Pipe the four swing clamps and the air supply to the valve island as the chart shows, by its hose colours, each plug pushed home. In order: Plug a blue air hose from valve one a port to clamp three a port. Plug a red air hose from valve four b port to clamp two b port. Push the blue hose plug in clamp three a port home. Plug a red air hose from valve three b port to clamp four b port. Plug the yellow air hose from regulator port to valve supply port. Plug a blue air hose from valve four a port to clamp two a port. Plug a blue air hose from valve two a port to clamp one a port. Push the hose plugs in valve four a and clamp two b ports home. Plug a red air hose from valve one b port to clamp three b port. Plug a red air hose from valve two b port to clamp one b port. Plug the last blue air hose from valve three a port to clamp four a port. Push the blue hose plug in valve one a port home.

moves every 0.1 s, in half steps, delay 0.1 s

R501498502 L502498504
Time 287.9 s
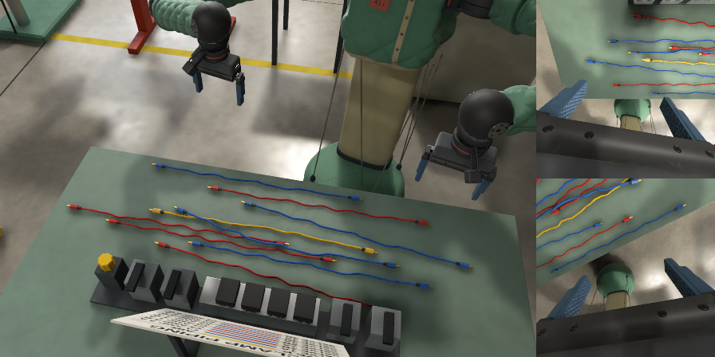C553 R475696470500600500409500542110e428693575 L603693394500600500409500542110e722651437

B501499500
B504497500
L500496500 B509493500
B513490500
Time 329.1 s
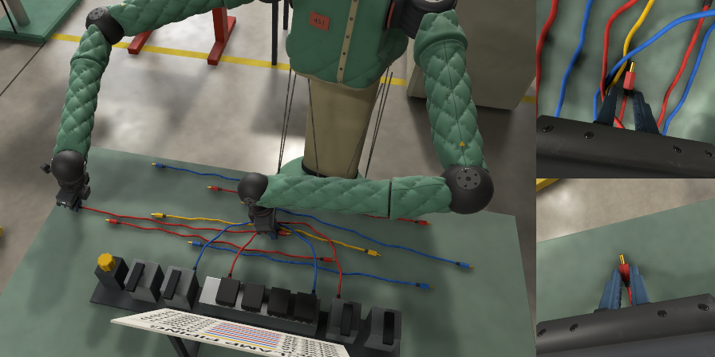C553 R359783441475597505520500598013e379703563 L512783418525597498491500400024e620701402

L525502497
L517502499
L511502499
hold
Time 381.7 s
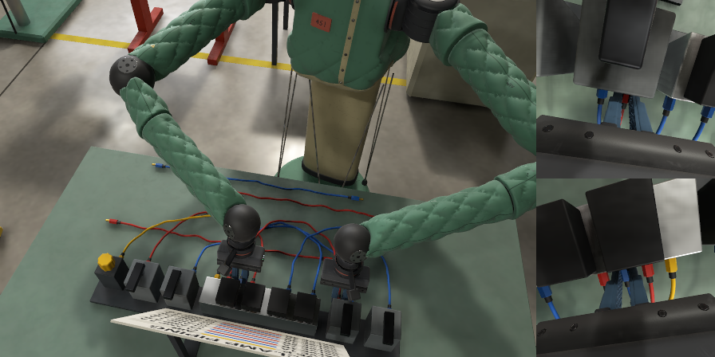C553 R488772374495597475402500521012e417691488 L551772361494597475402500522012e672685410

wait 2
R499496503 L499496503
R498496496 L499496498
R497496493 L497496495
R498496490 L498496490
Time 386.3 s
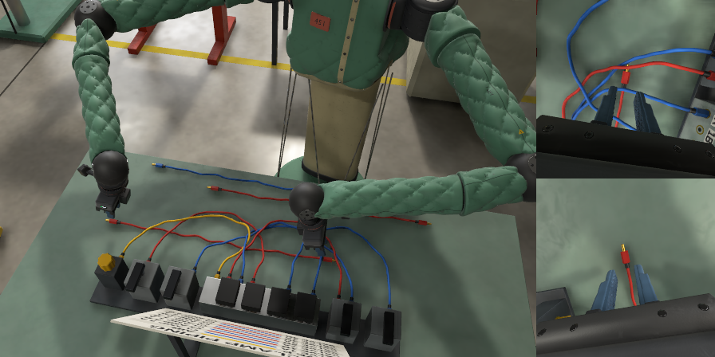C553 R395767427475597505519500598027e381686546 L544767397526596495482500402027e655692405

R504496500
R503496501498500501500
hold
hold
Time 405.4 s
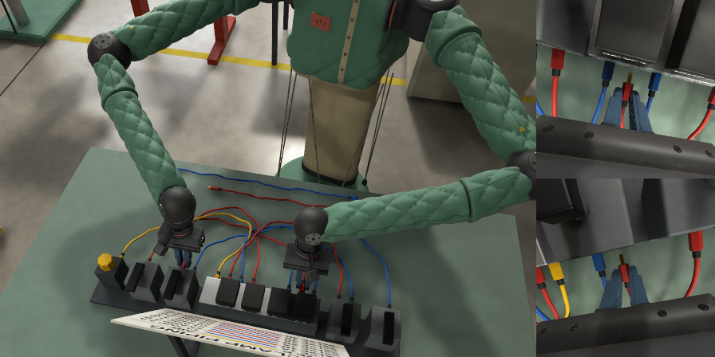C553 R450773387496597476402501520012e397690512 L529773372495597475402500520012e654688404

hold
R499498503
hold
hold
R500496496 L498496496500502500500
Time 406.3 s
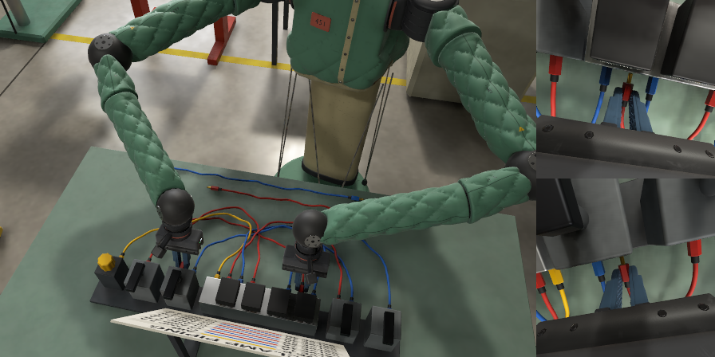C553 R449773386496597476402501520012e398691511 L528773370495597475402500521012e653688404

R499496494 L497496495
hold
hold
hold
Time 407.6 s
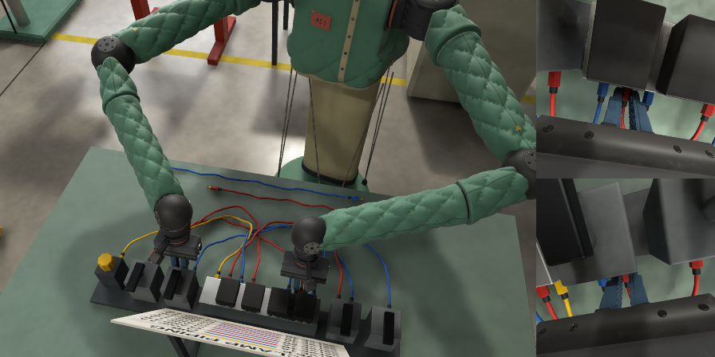C553 R448772382496597476402500520012e400691508 L527772366495597475402500521012e651688404

L502496504
hold
hold
R502498504500500500514 L501496502500500500515
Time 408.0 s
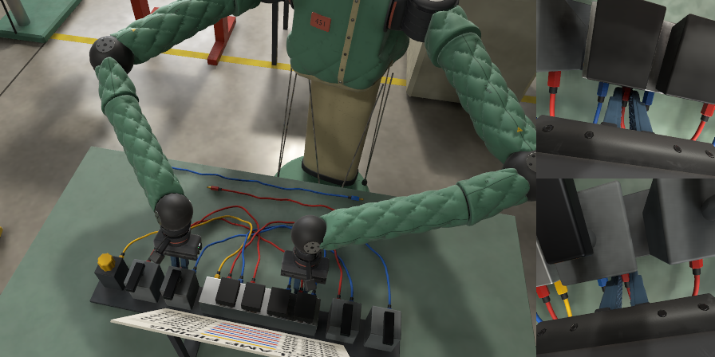C553 R448773382495597475402500520012e399691509 L527772366494597475402500521012e652688404

R501498502500500500509 L501496502500500500509
hold
R501496502
R500492504 L500492504
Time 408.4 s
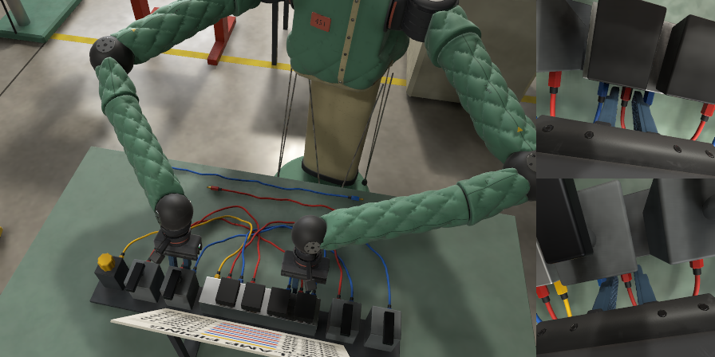C553 R448773382495597475402500520021e399691509 L528772366494597475402500521021e652688404

R502486508 L502484510
R502470514500502500500 L507464519
R504454522500506500500e498480496 L518446529500496500500e509476500
R509448538500516500500 L540444543500482500500
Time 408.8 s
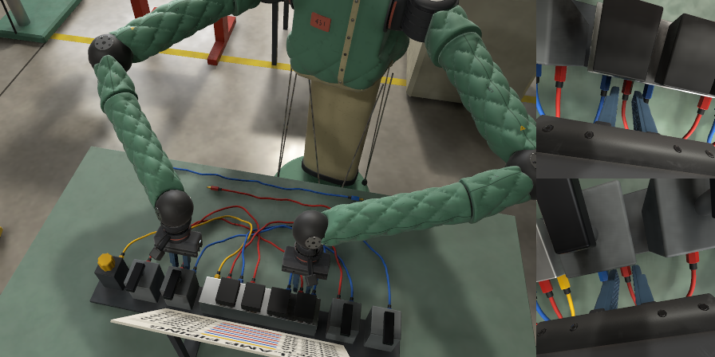C553 R449768384495597475402500522021e398688511 L529766369495597475402500521021e654685404

R514454553500528500506 L564456552500470500506
R519466564500536500500 L578472559500462500500
R518472569500540500500 L582480559500460500500
R519482570502538499500 L581486557502460499500
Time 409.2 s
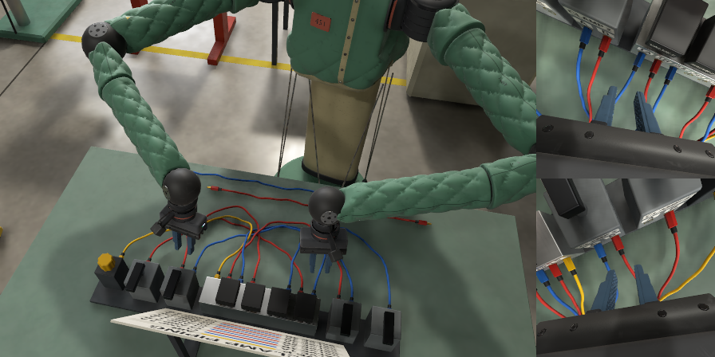C553 R452761394490597476408500540027e395684515 L541760379499596474400499500027e664682407

R518486573502540499500 L586488557502460499500
R518490573502540499500 L586490557501460497500
R519490575501540502500 L586492557499458498500
R519492575501538502500 L584494558500458500500e552498527
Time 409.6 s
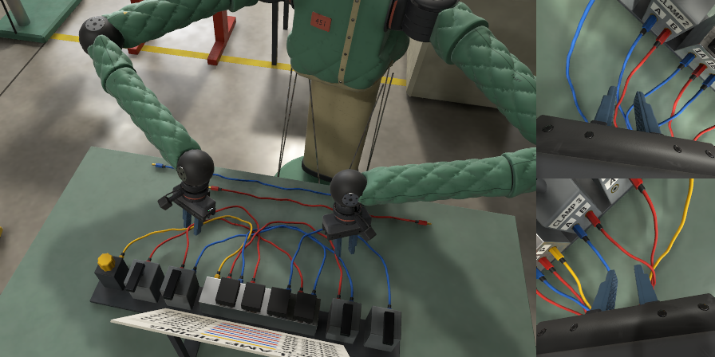C553 R455758409484597480423501564027e391684520 L559758390507597475404500472027e677682412

R521494574500538500500 L583496556500460500500
R520498572500538500500 L582496554502460499500
R519500575502540499500 L586500557502460499500
R519500575502540499500 L586500557501460497500
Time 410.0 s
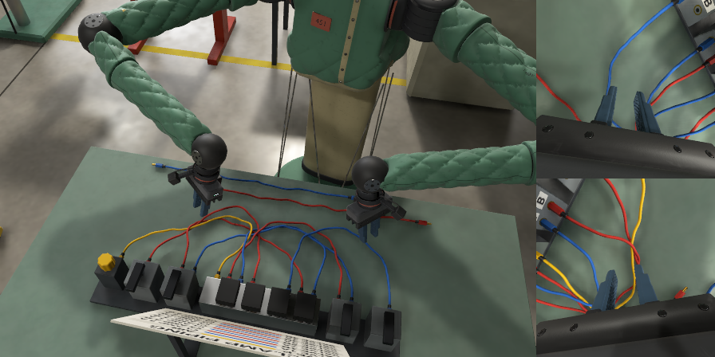C553 R460758423479597485444500583027e389685525 L576758401513597478416499446027e691682419

R519500575500540500500e496508511 L585500555499458498500
R519504575500540500500 L585502555500458500500
R518506573500538500500 L583504556500460500500
R518510573502538499500 L583508556502460499500
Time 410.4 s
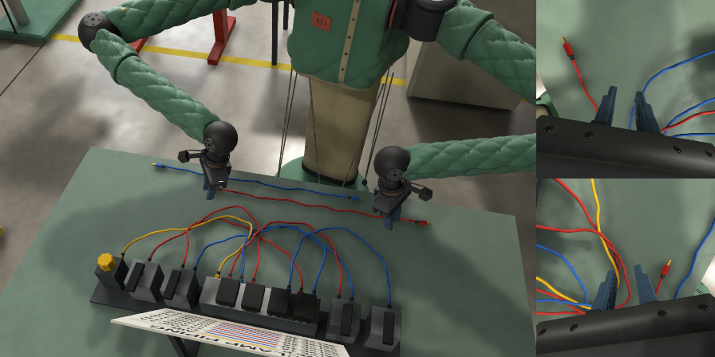C553 R464759440476597492472501596027e387687530 L596759414520597483437499422027e709682433

R518514573502540499500 L583512556502460499500
R517520569500540500500 L580516553502460499500
R515524561501538502500 L571520549499460498500e546496547
R510526546501536502500 L555524538499462498500e530494532
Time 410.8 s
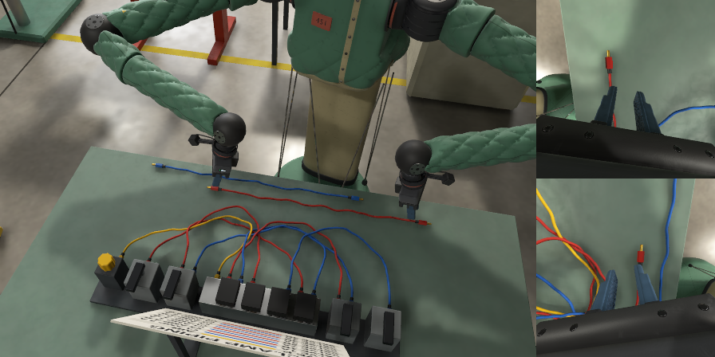C553 R468763454474597499500501600027e386692534 L612762424524597490462500407027e721682445

R508526532502534499500 L539526526500464500500
R503518516500524500500 L519520513502476499500
R501508506500512500500 L507510506
R499502503 L502502504500498500500
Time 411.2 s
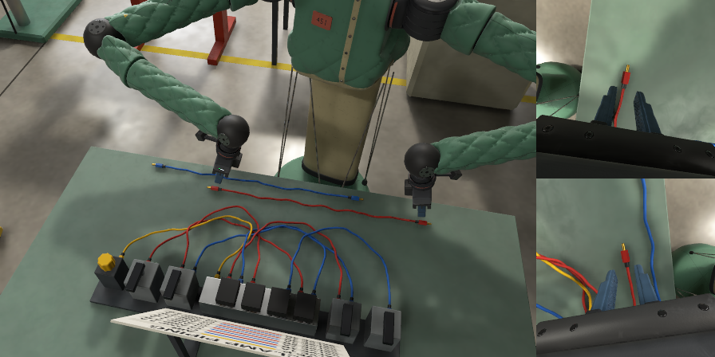C553 R469767458474597504517500599027e386695534 L618767427525597495479500402027e724682449

hold
hold
hold
hold
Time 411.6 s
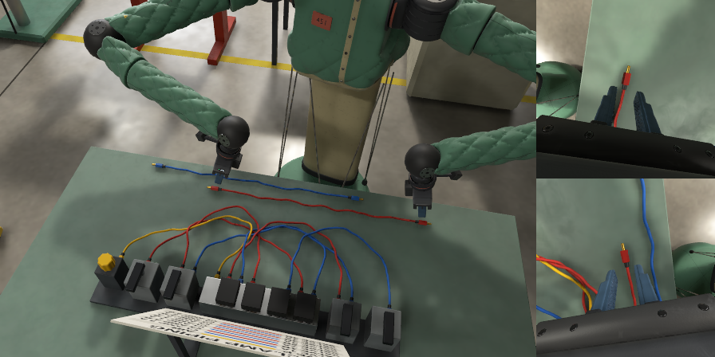C553 R469767458474597505518500598027e386695534 L618767428525597495479500402027e725682449

hold
R498500501 L498498501
L496498502
R497498503
hold
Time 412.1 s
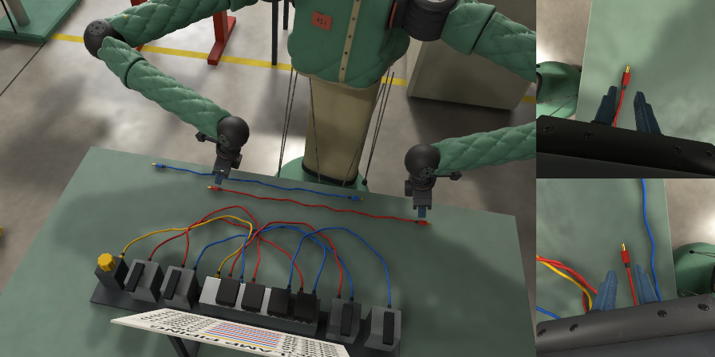C553 R469767457474597505518500598027e386695534 L618767427525597495479500402027e724682449

hold
hold
R496510502 L503508501
R493526503500502500500 L507524501
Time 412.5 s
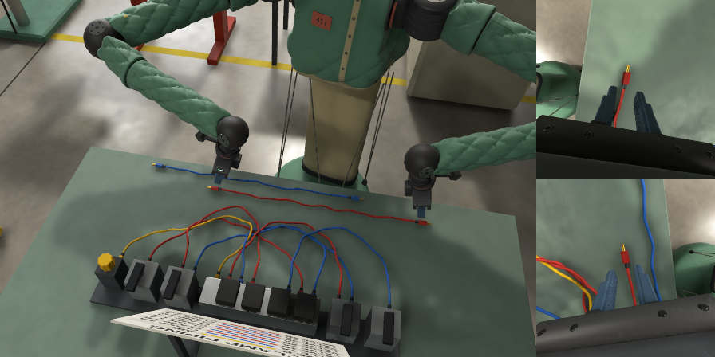C553 R469768457474597504518500598027e386696534 L618768427525597495479500402027e724682449

R487546506 L513546500499498498500
R485560505500504500500 L515560500
R483560506 L515558500
R486546504e503516501 L511544499
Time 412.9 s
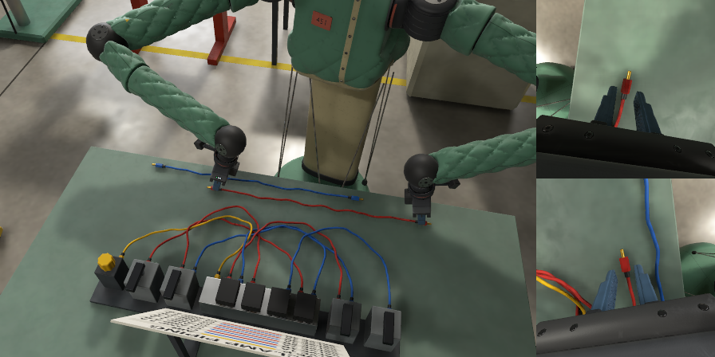C553 R466779458474596506520500598027e387701536 L621779427526596495480500402027e724685449

R491528504 L507526501
R495514504 L503514503
hold
hold
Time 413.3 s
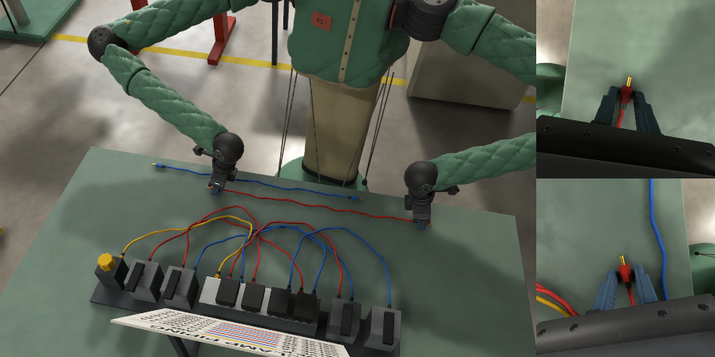C553 R465783458474597505520500598027e387702537 L622783426526597495480500402027e724686449

L501500502
R499500503500500500473 L501500502500500500473
hold
hold
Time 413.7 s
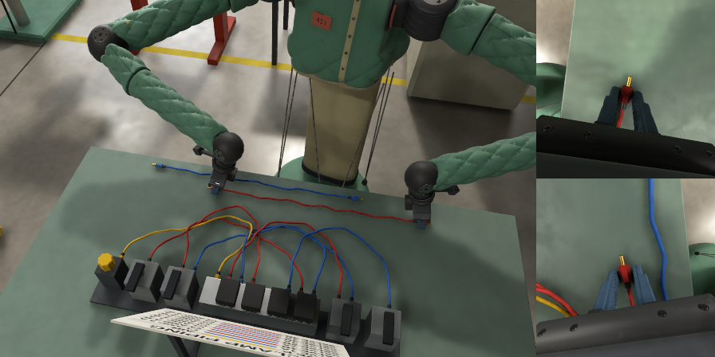C553 R465783458474597505520500598013e387702537 L622783427525597495480500402012e724686449

hold
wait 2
R503490501 L497490503
R506474499 L493476503
R514440498 L486446504
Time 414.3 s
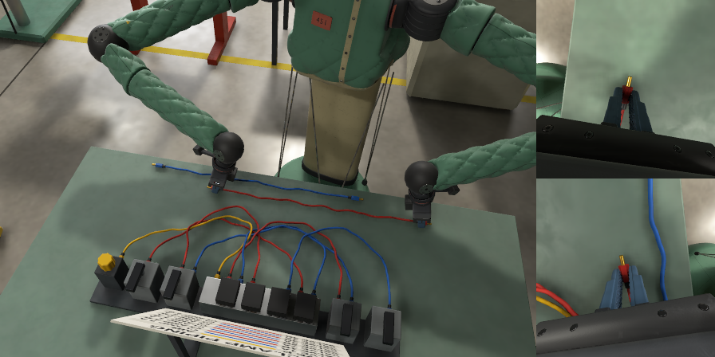C553 R465783458474597505520500598012e387702537 L622783427525597495480500402012e724686449

R522412499499498498500 L479420507500502500500
R530392493499488498500 L472400506500512500500
R534390487500476500500 L470398501500524500500e487474482
R539396471500466500500 L464400488500534500500
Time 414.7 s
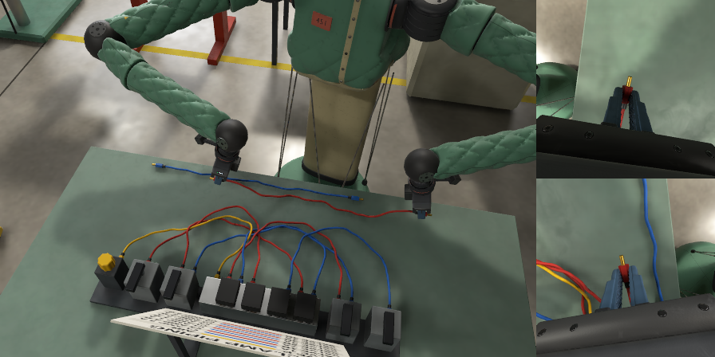C553 R470765457475597503514500599012e387693532 L617766427525597493475500403012e724682449

R544402453500462500500e522448437 L460404475500538500500
R550420437500460500500 L455416459502540499500
R554430422500458500500 L452422445500542500500
R554446416500460500500 L452436434500540500500
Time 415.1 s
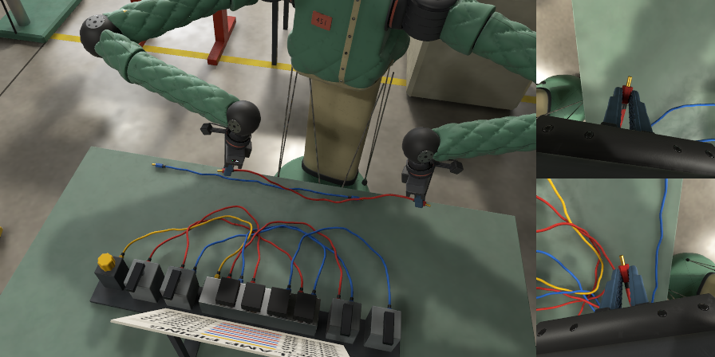C553 R480746446474597497487500599012e392684519 L609748420522597487449500414012e720677443

R556450410500460500500 L449442427500540500500
R556456410500460500500 L447450423500540500500
R555458409497458499500 L446454421498542501500e453484456
R557462405497458499500 L446464417498542501500e451488456
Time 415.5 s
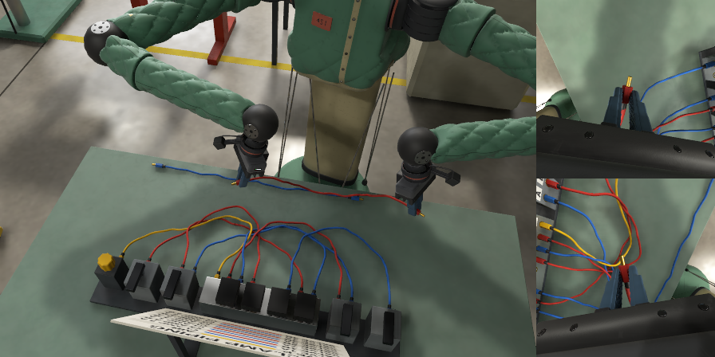C553 R491737427476597490459499591012e402678503 L599737405518597482427501432012e712675435

R556472406497460499500 L448476416498540501500e452490458
R556488401497458499500 L447498414498542501500
R549510400498458501500 L450518415498542501500
R544536405498458501500 L455544422500542500500
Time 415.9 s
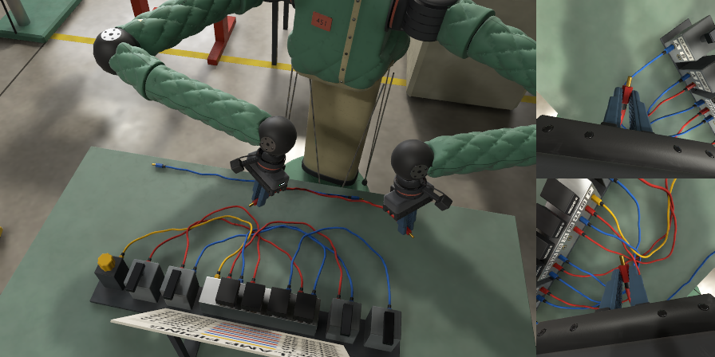C553 R503733406481597483434500576012e414676490 L588735387512597477410500456012e703674428

R537556413499460498500 L460560428498540501500
R525576425499460498500 L469576442498540501500
R516588435497460499500 L474584453498540501500e471526480
R514598445497458499500 L479590459498542501500
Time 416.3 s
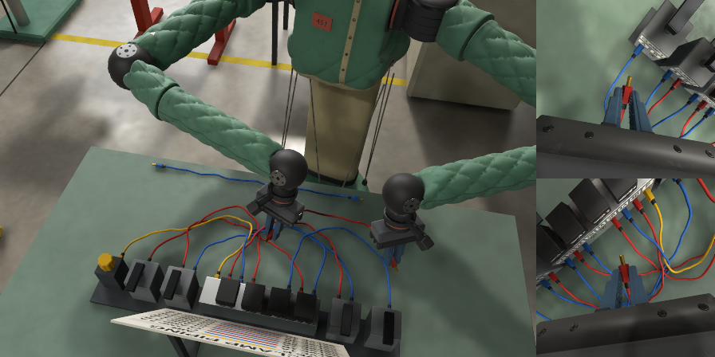C553 R509743390485597480418499557012e421680483 L581746373506597475402501480012e698677424

R510596451497458499500 L481586463498542501500
R508588459497460499500 L485580467500540500500
R504576465497464499500 L487570473500536500500
R502558477500476500500 L491550480498524501500
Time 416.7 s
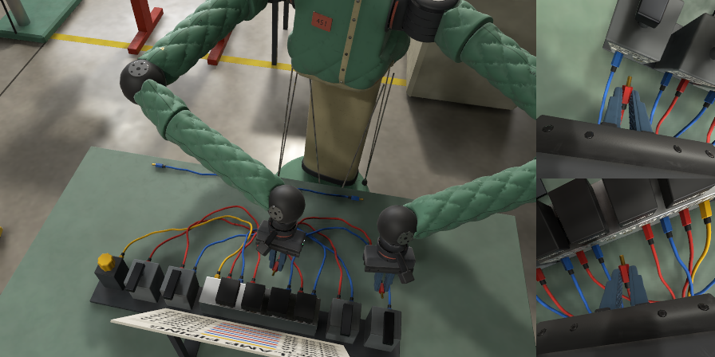C553 R512763379492597475405500530012e426690480 L577764365498597475400501509012e694682422

R501540484500488500500 L492534488
R500518491 L497516495
R499508498 L498506501500500500500
hold
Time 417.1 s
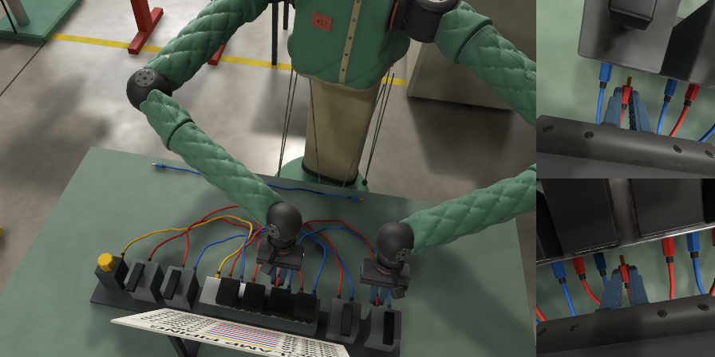C553 R513772374495597475402500519012e429695478 L576772361495597474402500520012e692686421

hold
L499498503
hold
hold
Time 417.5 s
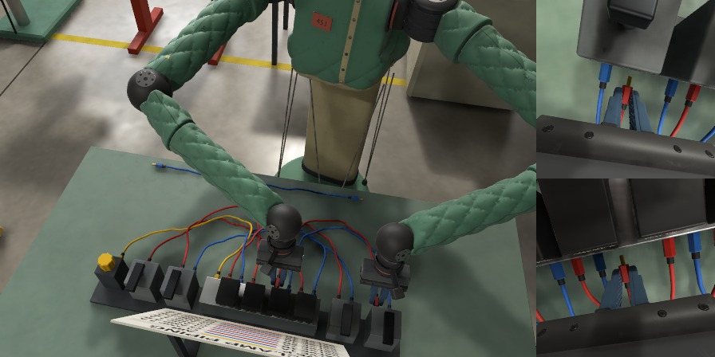C553 R513772374495597475402500519012e429695478 L575773361495597475402500520012e692686421

R498498496 L498496496
R498498490 L496496491
R497498488 L495496489
R496496491 L496496491
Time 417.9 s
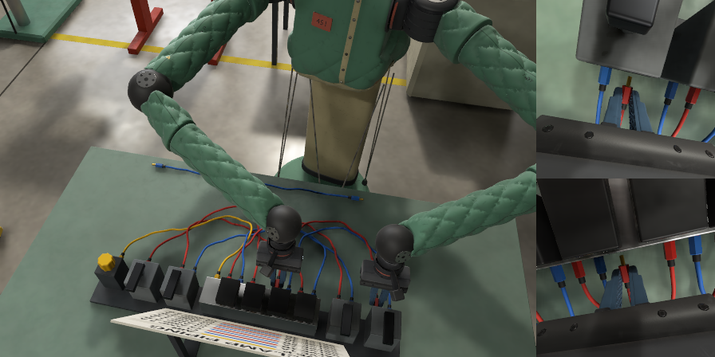C553 R513773372495597475402500519012e430695478 L575773359495597475402500520012e691686420

R497496495 L497496495
R497496495 L498494496
L498496496
hold
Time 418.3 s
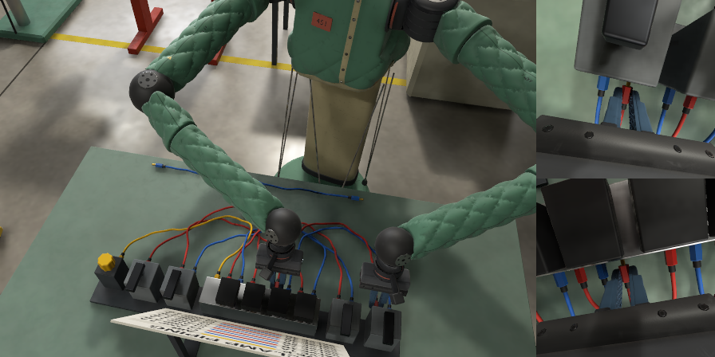C553 R512772371495597475402500519012e431695477 L575772358495597475402500520012e691686420

R498498501
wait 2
R497498495 L497498495
R496498486 L496498486
R494498483 L494498483
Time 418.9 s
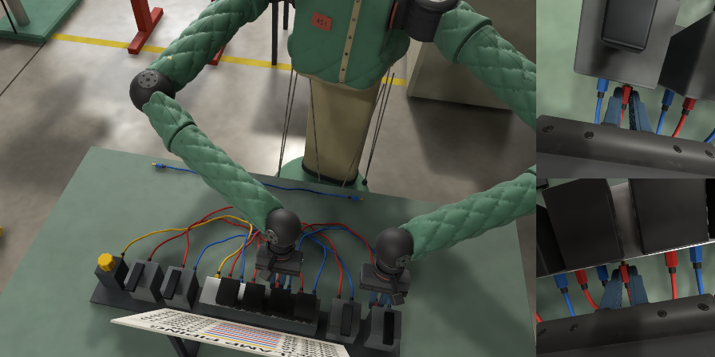C553 R512772370495597475402500519012e431695477 L575772358495597475402500520012e690686419

R494498483 L495498485
L496498486
hold
R497498499 L498498501
